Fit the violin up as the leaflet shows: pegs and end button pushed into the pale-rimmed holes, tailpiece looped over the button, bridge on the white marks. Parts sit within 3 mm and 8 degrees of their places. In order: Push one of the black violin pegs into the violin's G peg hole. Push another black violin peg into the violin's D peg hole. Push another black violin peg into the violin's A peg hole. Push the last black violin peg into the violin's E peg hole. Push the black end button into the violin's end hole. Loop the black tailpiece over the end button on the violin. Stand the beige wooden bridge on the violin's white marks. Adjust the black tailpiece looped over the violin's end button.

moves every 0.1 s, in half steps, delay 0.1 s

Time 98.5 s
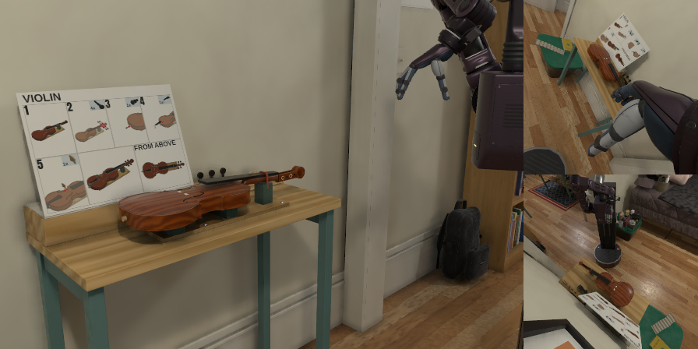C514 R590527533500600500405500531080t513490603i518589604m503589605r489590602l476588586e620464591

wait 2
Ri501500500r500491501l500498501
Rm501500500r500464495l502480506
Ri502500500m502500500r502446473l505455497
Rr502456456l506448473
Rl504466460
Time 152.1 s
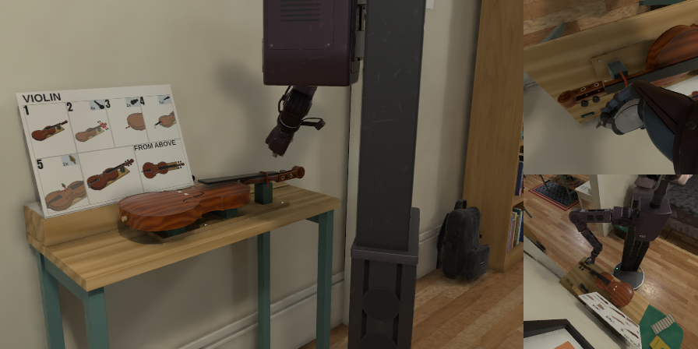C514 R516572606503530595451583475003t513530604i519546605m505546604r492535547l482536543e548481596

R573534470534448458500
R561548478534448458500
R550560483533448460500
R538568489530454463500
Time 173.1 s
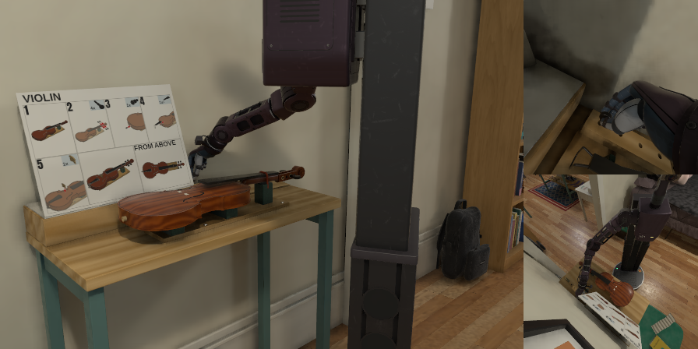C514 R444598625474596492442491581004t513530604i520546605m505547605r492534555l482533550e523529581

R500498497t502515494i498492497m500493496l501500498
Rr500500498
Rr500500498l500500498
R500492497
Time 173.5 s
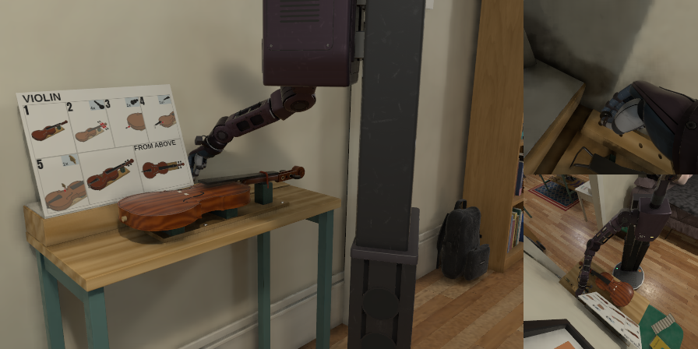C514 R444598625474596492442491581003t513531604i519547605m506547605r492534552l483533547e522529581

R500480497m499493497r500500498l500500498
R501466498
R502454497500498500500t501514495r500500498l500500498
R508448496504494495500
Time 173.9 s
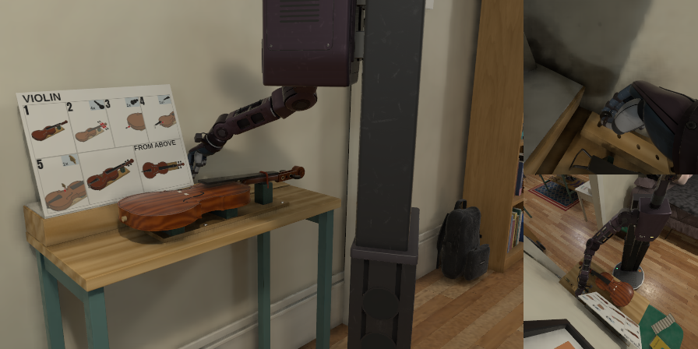C514 R444595625474596492442491581003t513531604i519547605m505547605r492533550l482533545e524528582

R517448490508486489500
R532450484516474479500
R546448475524462468500r500501499l500501499
R557450470530454460500
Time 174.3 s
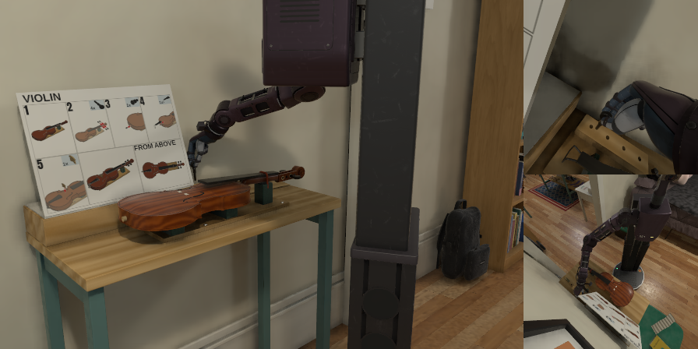C514 R447586624480598496435490575003t513531604i519547605m505547605r492533549l482533544e530522586

R563454470532448457500
R563464470534446455500
R563472470534446455500r499501499l500501500
R561480468534446455500
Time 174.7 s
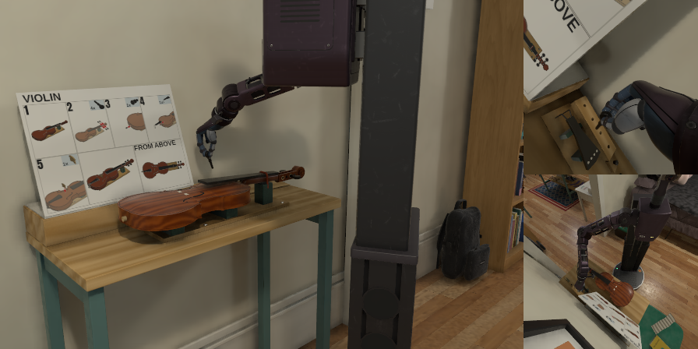C514 R459577620505599514413497550003t513531604i519547605m505547605r492534548l482534543e538508592

R561482468534448455500
R563482470534448455500
R564482471534448455500
R564484471534448455500
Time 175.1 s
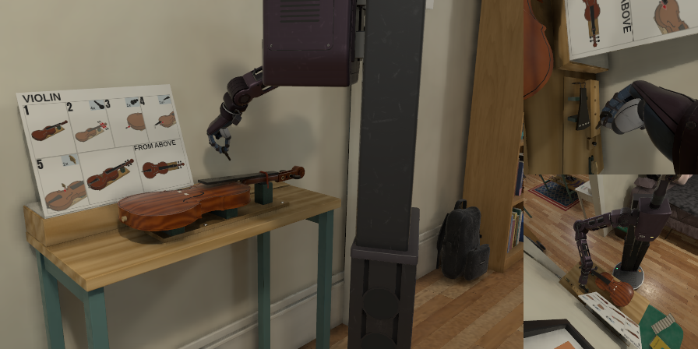C514 R471573615523588541403516519003t513531604i519547605m505547605r491535547l482535543e542498595

R567488468534446455500
R571494466534448455500
R575500464535448456500
R582506461535448456500
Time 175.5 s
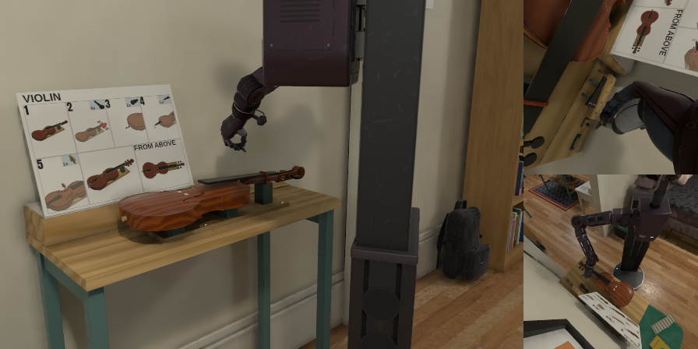C514 R484570610526569568410542492003t513531604i519547605m505547605r491535547l482535543e545490596

R586510459535448456500
R586512459534450455500
R587514461534448455500
R587514461535448456500
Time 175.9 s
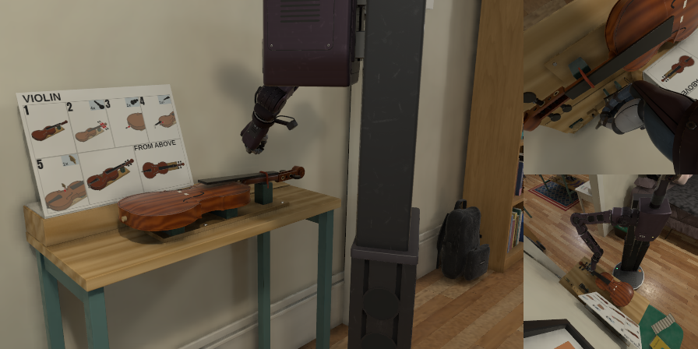C514 R499571604515544588431568478003t513531604i519547605m505547605r491535547l482535543e547487596

R589516462535448456500
R578520466533454460500t500515495i499492497r500501500
R559524474528460463500
R543528482524466471500
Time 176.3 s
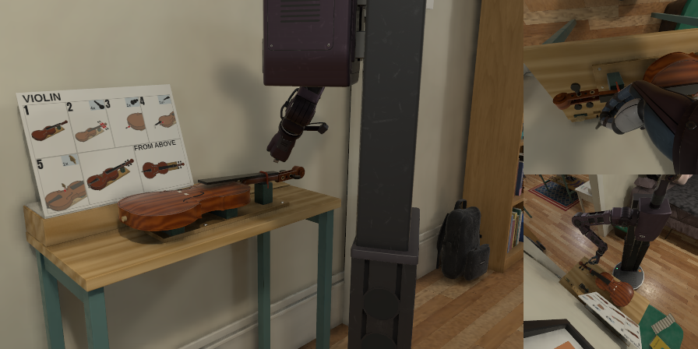C514 R515573598492522597461589477003t512531604i519546605m505547605r491535547l482535543e550491594

R538534486524466471500e527544480
R540550487528460466500e533556472
R537564490528458463500e536564465
R526572495523464470500e529564464
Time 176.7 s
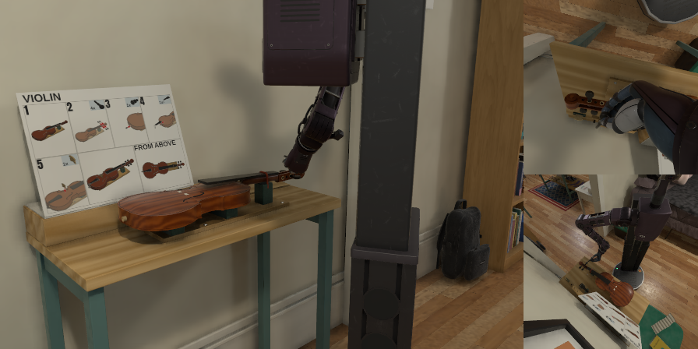C514 R523579595472509596485598486003t512531604i520546605m505547605r491536547l482535543e555499591

R516570499516476479500e525560464
R501558506510486487500
R493542510
R488522509
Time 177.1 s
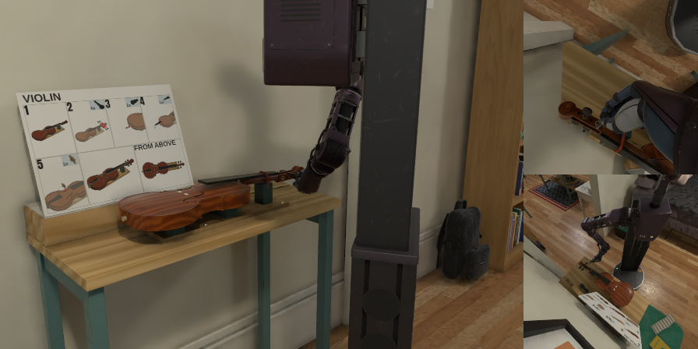C514 R526592595456503590502600498003t512531604i520546605m505547605r491536547l482535543e560511584

R491510506
hold
hold
hold
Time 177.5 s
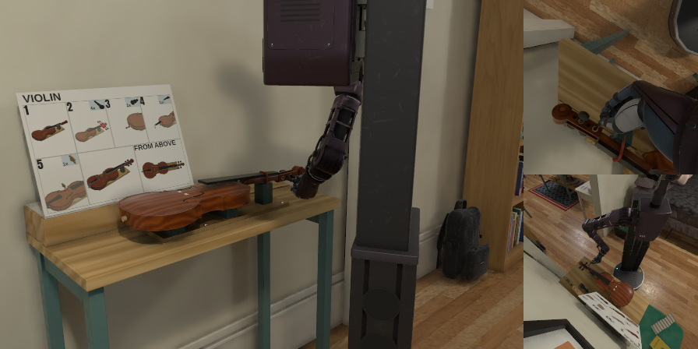C514 R524595596455503589503600498003t512531604i520546605m505547605r491536547l482535543e559513583

hold
Rt502515494i499493497
hold
hold
hold
